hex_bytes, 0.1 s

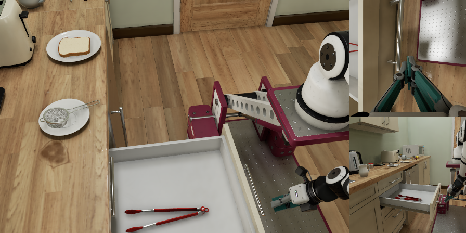R 339 988 510, -50 85 18, 86 46 19, 0. Camera 1055, 1 74 67, 100 -1 0

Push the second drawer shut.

83084487D81C79B828FFF
